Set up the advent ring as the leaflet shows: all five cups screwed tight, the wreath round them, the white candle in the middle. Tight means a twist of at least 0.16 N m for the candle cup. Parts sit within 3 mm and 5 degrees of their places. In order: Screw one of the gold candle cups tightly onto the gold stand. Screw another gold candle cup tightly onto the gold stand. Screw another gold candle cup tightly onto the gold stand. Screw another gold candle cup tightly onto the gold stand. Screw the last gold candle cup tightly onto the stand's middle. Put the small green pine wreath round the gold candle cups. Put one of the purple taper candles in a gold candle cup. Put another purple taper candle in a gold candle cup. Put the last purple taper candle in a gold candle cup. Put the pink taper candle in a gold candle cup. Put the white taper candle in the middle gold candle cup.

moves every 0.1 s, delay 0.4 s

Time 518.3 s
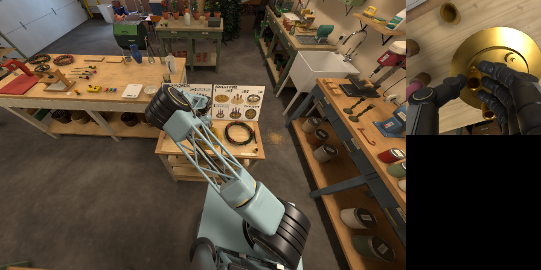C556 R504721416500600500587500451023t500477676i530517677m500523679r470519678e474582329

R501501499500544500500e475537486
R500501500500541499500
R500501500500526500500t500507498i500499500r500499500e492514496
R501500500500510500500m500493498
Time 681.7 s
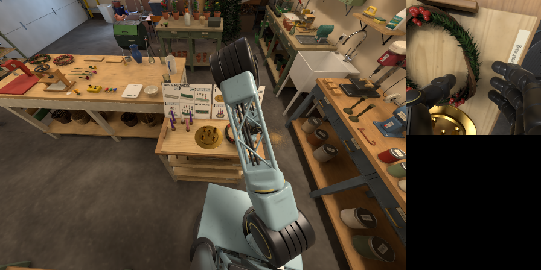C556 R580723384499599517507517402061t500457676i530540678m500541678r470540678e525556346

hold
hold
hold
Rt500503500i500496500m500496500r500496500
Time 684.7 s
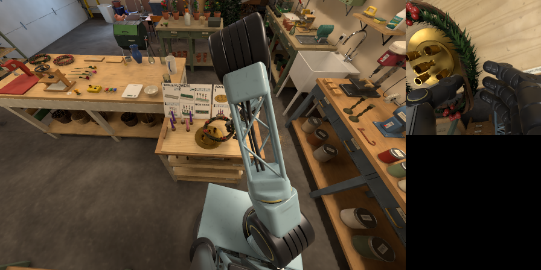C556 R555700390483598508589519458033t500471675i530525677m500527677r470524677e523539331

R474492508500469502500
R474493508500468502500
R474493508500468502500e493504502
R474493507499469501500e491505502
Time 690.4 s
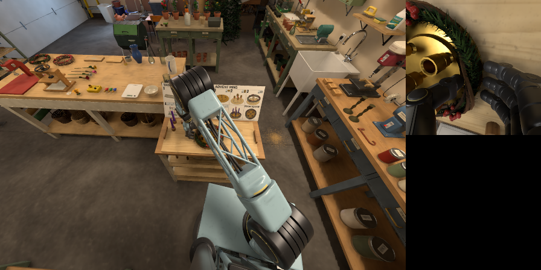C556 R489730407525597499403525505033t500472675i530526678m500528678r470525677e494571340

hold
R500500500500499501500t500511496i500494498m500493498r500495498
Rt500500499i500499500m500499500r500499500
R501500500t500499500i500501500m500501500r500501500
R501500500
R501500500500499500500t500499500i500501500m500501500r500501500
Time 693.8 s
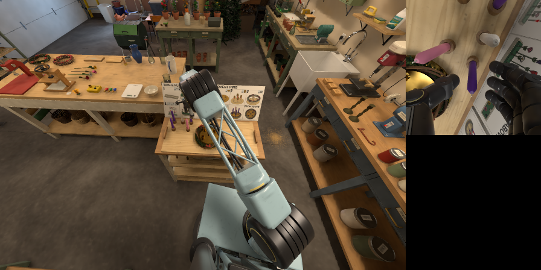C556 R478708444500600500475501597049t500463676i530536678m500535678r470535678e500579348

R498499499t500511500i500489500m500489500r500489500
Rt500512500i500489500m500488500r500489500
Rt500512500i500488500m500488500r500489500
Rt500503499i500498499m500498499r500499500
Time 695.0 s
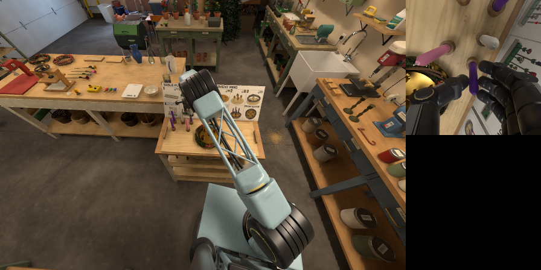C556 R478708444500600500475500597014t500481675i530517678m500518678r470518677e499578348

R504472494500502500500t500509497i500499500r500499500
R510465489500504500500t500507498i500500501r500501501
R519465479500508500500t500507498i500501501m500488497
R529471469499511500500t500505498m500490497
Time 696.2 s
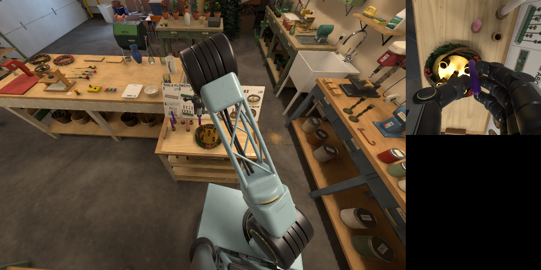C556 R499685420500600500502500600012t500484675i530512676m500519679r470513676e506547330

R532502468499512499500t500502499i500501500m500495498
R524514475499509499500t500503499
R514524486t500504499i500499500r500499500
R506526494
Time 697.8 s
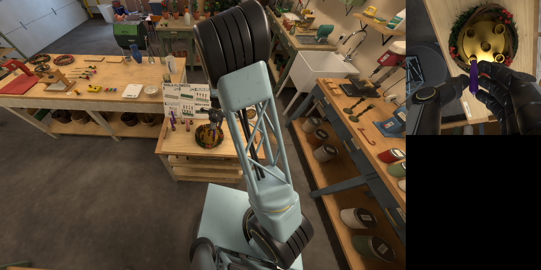C556 R524688394500600500534500594013t500481676i530515677m500518679r470515678e515532318

R500507499
R500510500t500503499m500496499r500499500
R501511500t500504499i500499500
R501512500t500505499
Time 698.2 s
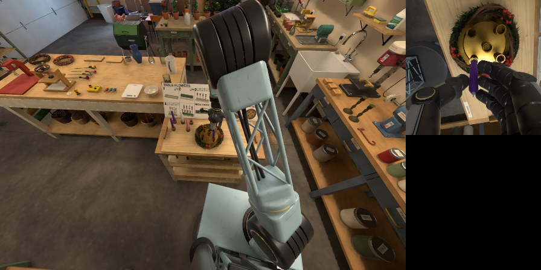C556 R523689393500600500534500594014t500481676i530515678m500518679r470516678e515532318

R500511499
R500509499t500503499
R500505499t500502499
R500502500t500501499
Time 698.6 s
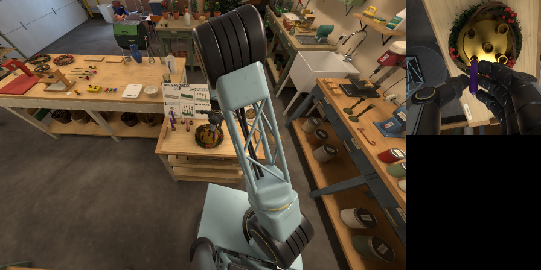C556 R524693393500600500534500594013t500482676i530515678m500518679r470516678e514534320

Ri500501500r500501500
Rm500497499
Rt500501500
Rm500498499
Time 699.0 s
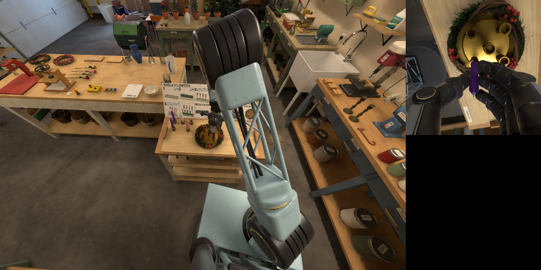C556 R524696393500600500534500594013t500482676i530514677m500518679r470515678e514535322

R501501500500499500500t500501500i500499500m500499500r500499500
Rt500499500i500499500m500501500r500499500
R500501500i500501500r500501500
R498497500t500498500i500502500m500501500r500502500
R497490502i500503500m500502500r500503500e496497493
R489485507t500495500i500506500m500505500r500505500
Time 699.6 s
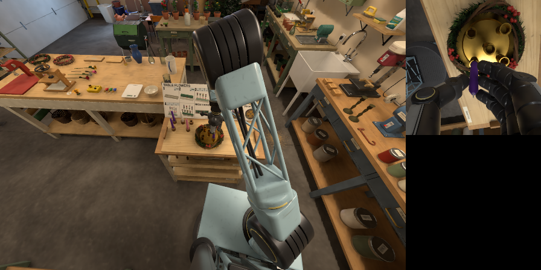C556 R523696393500600500533500594013t500481676i530515678m500518679r470516678e514536323

R475485515t500492500i500509500m500508499r500509500
R461489524t500489500i500512500m500509499r500511500
R452496529t500491500i500510501m500508500r500510501
R448500532m500505500
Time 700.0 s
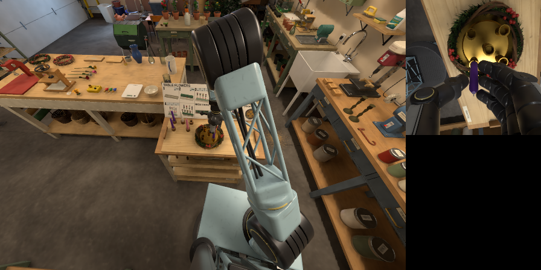C556 R523694394500600500533500594017t500480676i530517678m500520679r470518678e514535322

R447502533t500497500m500502500r500503500e472527510
R447501534e473528510
R447501533e476529511
R447500534e479531512
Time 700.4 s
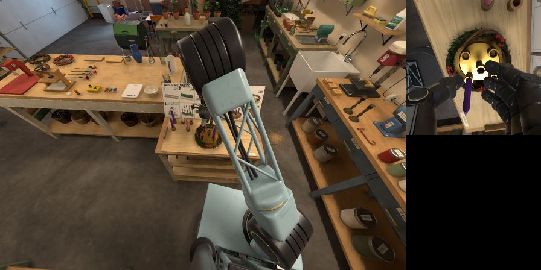C556 R506690404501600500533500594037t500470676i530528678m500529678r470529678e507538321

R447501534e480534514
R447501534e482537515
R447502534e484540517
R449503533e486543518
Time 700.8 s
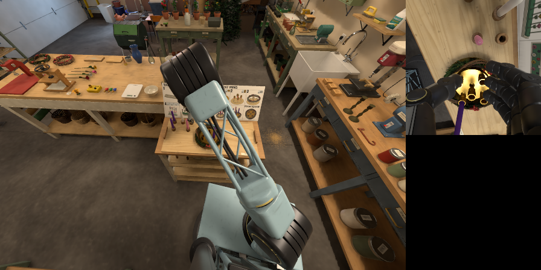C556 R484691418501600499533500594039t500468676i530530678m500530678r470530678e495551326

R452504531e489545519
R456507529e492548520
R462513526
R470522521
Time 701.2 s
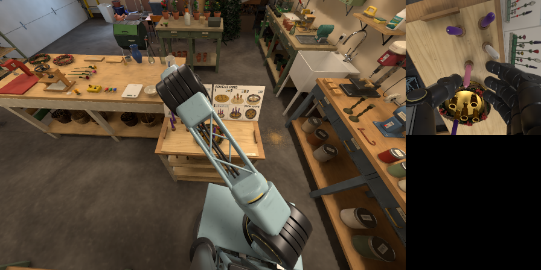C556 R462691432501600499533500594040t500468676i530530678m500530678r470530678e487567332

R482531513
R492533507
R499526503
R500516501
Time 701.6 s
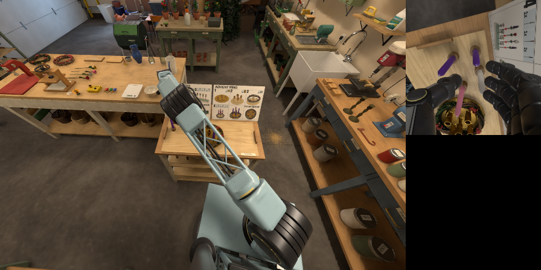C556 R444695444501600499533500594040t500468676i530530678m500530678r470530678e483588341

R501507500
hold
hold
hold
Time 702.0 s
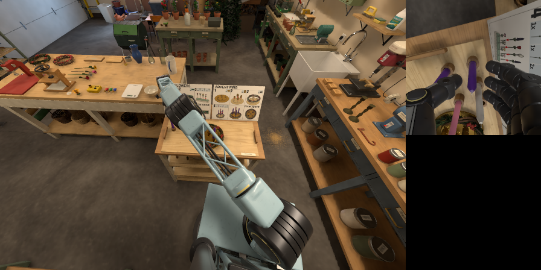C556 R441707446501600500533500594040t500468676i530530678m500530678r470530678e484602345

R500500499t500503500i500497500m500498500r500498500
R501500498t500506500i500493500m500494500r500495500
Rt500509500i500490500m500491500r500491500
Rt500511500i500489500m500489500r500489500
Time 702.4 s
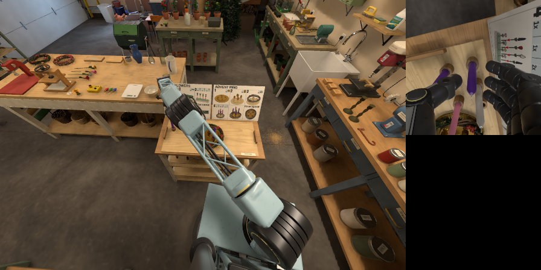C556 R441708447500600500533500594040t500468676i530530678m500530678r470530678e483603346

Rt500505500i500494500m500495500r500490500
Rt500505500i500495500m500495500r500495500
Rt500501500i500498500m500499500r500501500
Rt500506498i500496499m500497499r500499499
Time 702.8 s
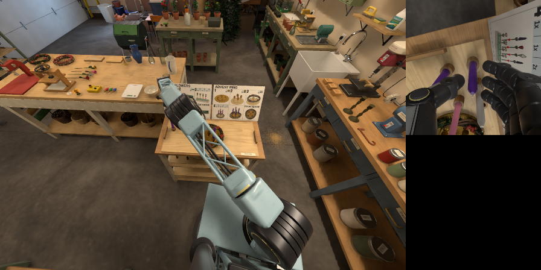C556 R441708446500600500533500594027t500474676i530523679m500524678r470525678e483602345

Rt500501500i500499500m500499500r500499500
R500499500t500502499i500498499m500499500r500499500
R500492500t500505498i500497499m500496499r500497499
R500483500t500510496i500494498m500494498r500495498
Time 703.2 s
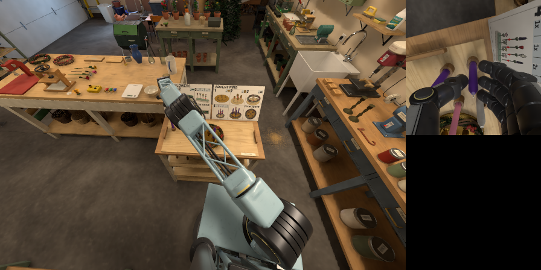C556 R441708446500600500533500594017t500479676i530517678m500519678r470519678e483602345

R500468500
R501456499m500494498
R501448499t500506498m500493498r500499500
R502447498t500504499
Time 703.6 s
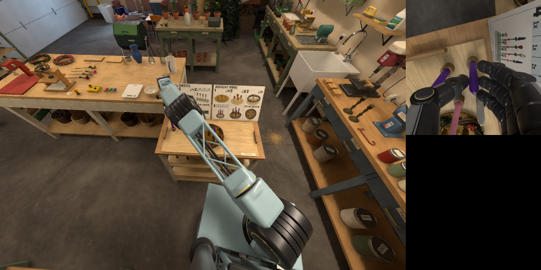C556 R441708446500600500533500594014t500481675i530515678m500518678r470517678e483601345

R505448498500499500500t500503499e502474492
R510451496500498500500t500503500r500501501
R523460492499497500500t500502500i500501501
R537470488499495500500m500493498
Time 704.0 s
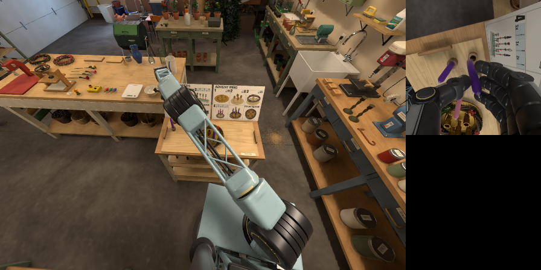C556 R441691446500600500533500594012t500485674i530510676m500519678r470513676e484592343

R551486484499493499500m500495498
R557498480500491499500t500501500i500501501m500496499r500501501
R559506478500491499500t500500501i500501500
R560508478500491500500i500501500r500502500
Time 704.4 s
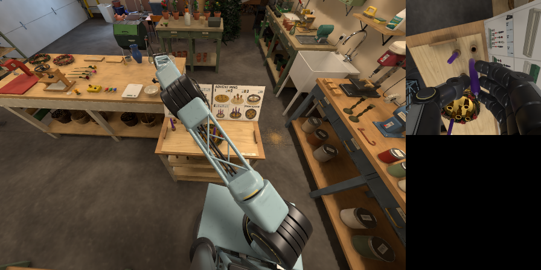C556 R446671444500600500531500595012t500483675i530510676m500519678r470514677e487578338

R562509478499491500500t500499500i500501500m500497499r500501500e522469490
R562510478499491499500t500501499
R561511478499491499500t500501499
R560511478500491499500i500501500
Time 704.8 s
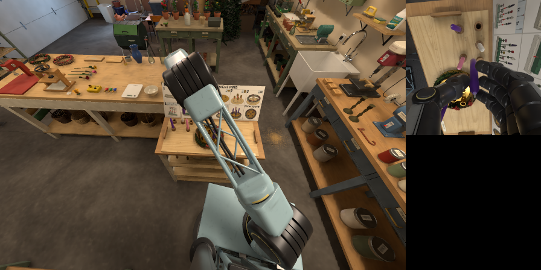C556 R471670435500600501518499598013t500482676i530512677m500518678r470515678e494558331

R561510479500491500500r500501500
R560510479500491500500
R557512481499491499500e525488500
R550516483499492499500e520494503
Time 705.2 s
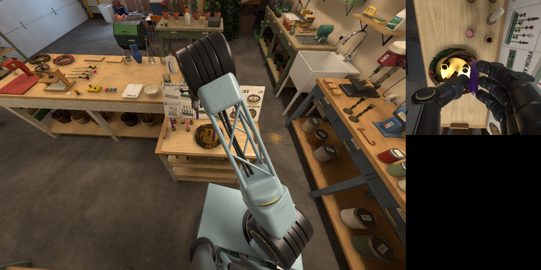C556 R496674426500600500505500600014t500481676i530512677m500518678r470516678e505546328

R535521488499494499500t500502499m500497499r500499500
R521524492
R509519496500499500500
R502511499i500499500
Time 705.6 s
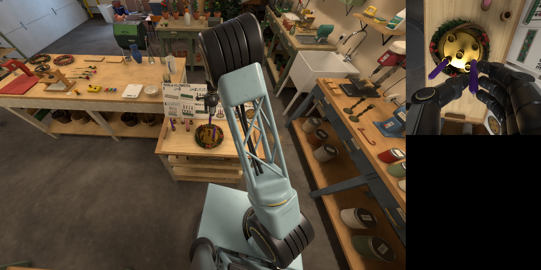C556 R520679417500600500491500600014t500481676i530513677m500518678r470517678e516538327

hold
hold
hold
hold
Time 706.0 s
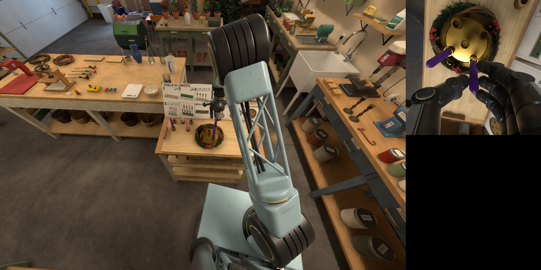C556 R528688414500600500487500599013t500481676i530513677m500518678r470516678e521539330

R502500500
R503500501
R502502501
R501505500
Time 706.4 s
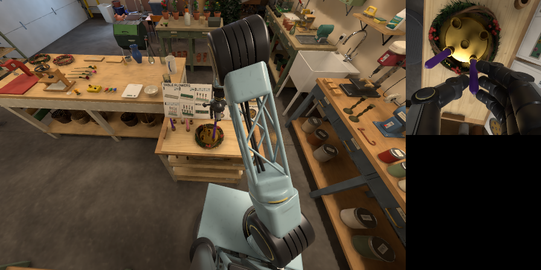C556 R528688414500600500487500599013t500481676i530512677m500518678r470516678e521539330

R500509500i500501500
R501511500
R501512500
R501512500
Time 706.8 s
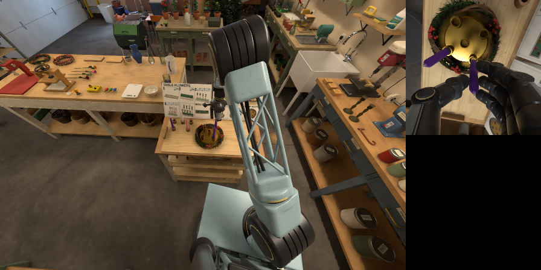C556 R528689415500600500487500599013t500481676i530512677m500518678r470516678e522540331

R500511499
R500508499i500499500
R500504499t500502499
R500501500
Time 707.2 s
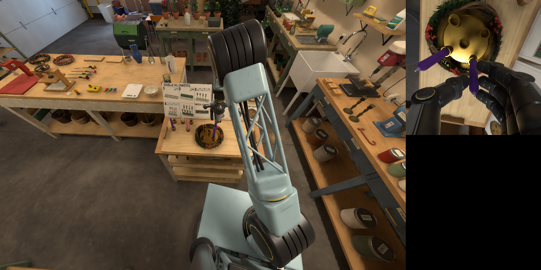C556 R529693415500600500487500599013t500481676i530513677m500518678r470516678e521542333

hold
hold
Rt500501500m500498500
R500501500t500500501m500500501
R500501500500499500500t500499500i500501500m500501500r500501500
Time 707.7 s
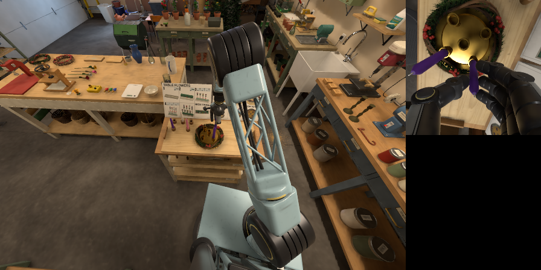C556 R529696415500600500487500599013t500482675i530512677m500518678r470516678e521543335

R499499500t500499500
R500492500t500499499i500502500m500501499r500502500
R499483500500501500500t500498500i500502500m500502500r500502500
R493471500500503500500t500495500i500506500m500505500r500505500
R484464501500506500500t500491500i500512500m500508500r500509500e488486481
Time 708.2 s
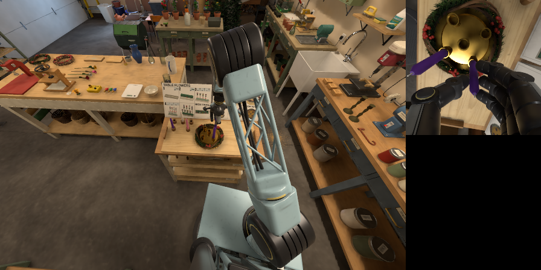C556 R529696415500600500486500599015t500481676i530512677m500519679r470516678e522544335

R469468503500512500500t500488500i500515500m500510499r500512500
R454479505500518499500
R444493507499523499500i500507501m500504500
R439503507499525500500
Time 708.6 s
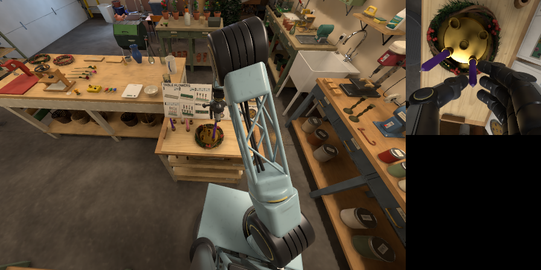C556 R526688415500600500489500599021t500478676i530516677m500522678r470519678e521540331

R438508507500525500500
R438509507501525500500e459526495
R438510507501526500500e459529496
R438511508500526501500e462531497
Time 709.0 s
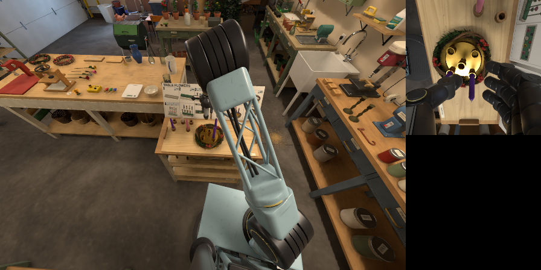C556 R511681417500600500512500599039t500468676i530529678m500530678r470530678e510540325

R438511510500525501500
R437511510501525500500
R437512509501525500500
R440514507501524501500
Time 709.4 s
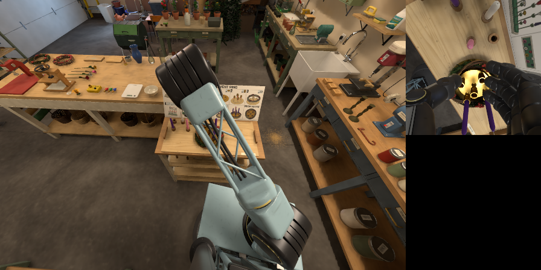C556 R482685420501600500552500586040t500467676i530530678m500531678r470530678e493551324

R450520506501521501500
R462526505501517501500
R476532503500510501500e487533505
R490534502500505501500
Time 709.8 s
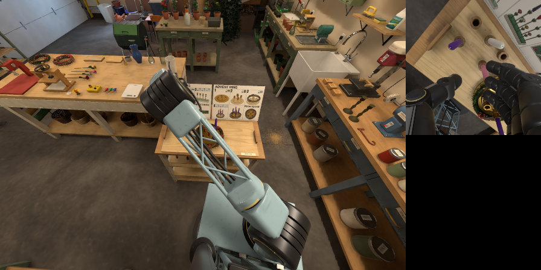C556 R455689424501600500579500562040t500467676i530530678m500530678r470530678e479566324

R498529501
R500519500
R501509500
R501503500
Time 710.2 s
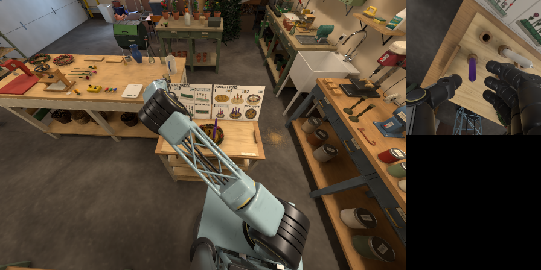C556 R441701426501600499590500544040t500467676i530530678m500530678r470530678e471581326

hold
hold
hold
R501500499t500501501i500498500m500498500r500499501
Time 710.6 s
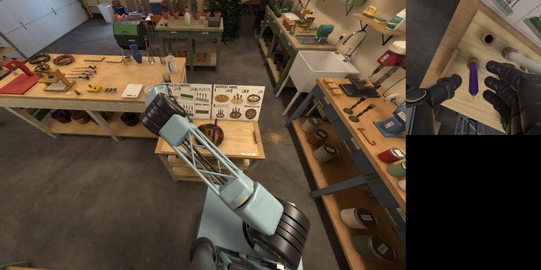C556 R440708426500600500590500543040t500467676i530530678m500530678r470530678e470587328

R502500498t500504501i500494500m500495500r500496501
Rt500508500i500491500m500491500r500492500
R502500499t500511500i500489500m500489500r500489500
Rt500511500i500494500m500494500r500493500
Rt500505500i500494500m500495500r500495500
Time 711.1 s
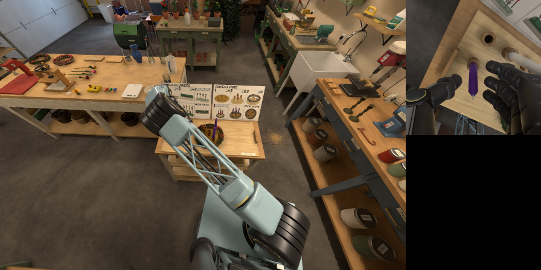C556 R440708426500600500590500543039t500467676i530529678m500530678r470530678e470587327

R500499500500499500500t500502500i500499500m500499500r500499500
Rt500504498i500496499m500496499r500496499
R501500500t500502500i500498500m500498500r500498500
R501499500t500503499i500498499
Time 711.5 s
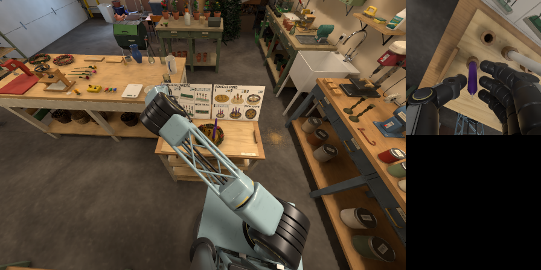C556 R441708426500600500590500543020t500477676i530520678m500520678r470521678e470586327

R501492500t500506498i500497499m500497499r500498499
R501484500t500510496i500495498m500495498r500496498
R503471498500501500500t500509497i500496499
R507462495500503500500t500507498m500493498
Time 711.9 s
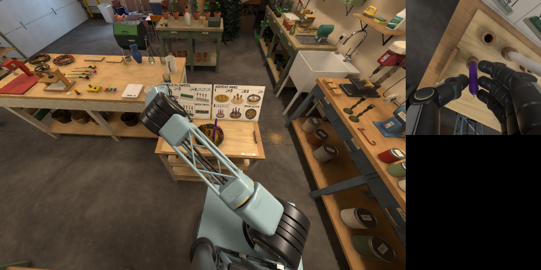C556 R441708426500600500590500544015t500480676i530516678m500518678r470518678e470586327

R520461490500507500500t500505499
R534469485500511500500t500503499r500499500e505464481
R546480480500515500500m500493498
R552490477500518499500t500502499i500501500m500494498r500500501
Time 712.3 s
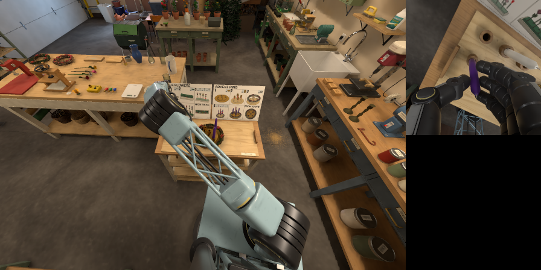C556 R442700425500600500590500543012t500484675i530512677m500519678r470514676e471582326

R556495476499520499500t500501500i500501501r500501501
R557497476499520499500m500495499e509474486
R556496475499520500500t500501500i500501501r500501501e509476487
R556496475500519499500t500501500
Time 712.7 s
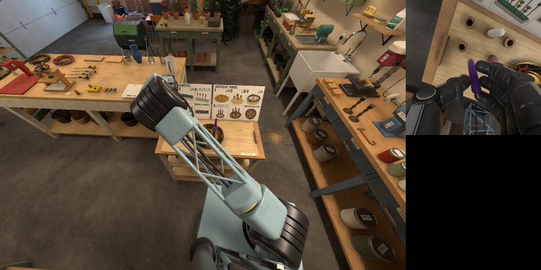C556 R454689420499600500595501530013t500484675i530512677m500519679r470514676e473567319

R556497475500519499500t500500499i500501500m500496498r500502500
R555500476499519499500t500500499m500497499
R546502480499516499500i500502500
R534504486499512499500t500502500i500501500m500497499e505495499
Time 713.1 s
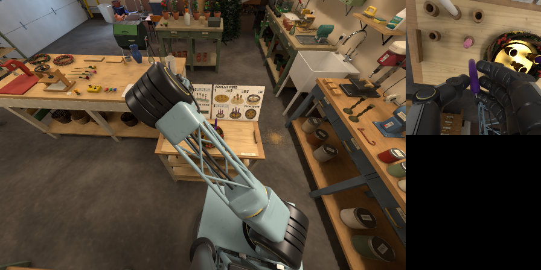C556 R479688408499600500600501498013t500482676i530513678m500519679r470515678e478555313

R519505492t500504499i500499500m500495498r500499500e500501500
R507504497500502499500t500506498i500498499m500494498r500498499
R502502500t500506498
Rt500505499r500499500
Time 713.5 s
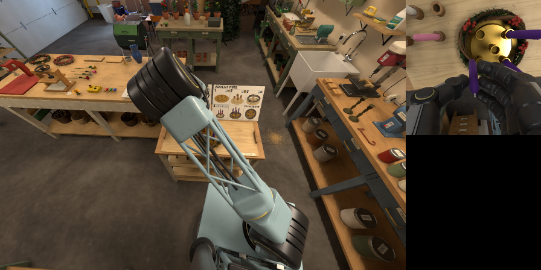C556 R500688399499600500596501474014t500481675i530514678m500518679r470516677e483547310

Rt500503499
Rm500495498
Rt500502499i500501500
R502499499i500501501m500496499
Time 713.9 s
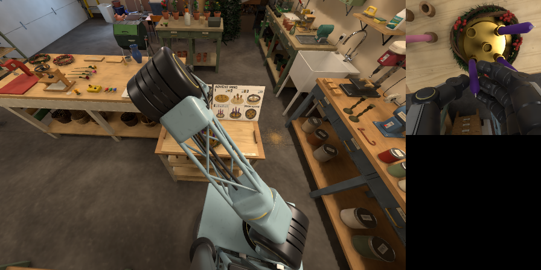C556 R503689398500600500595500470013t500482675i530513677m500518678r470515677e483547310

R503499498t500501500r500501501
R503501498
R501505499r500501500
R499509500
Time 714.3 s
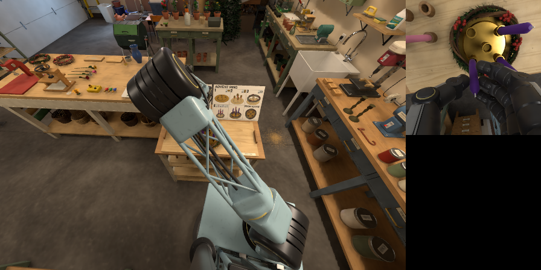C556 R503689398500600500596500470013t500482676i530513677m500518678r470515677e483547310

R498511500m500497499
R497511500i500501500
R496511500
R497510500t500501499
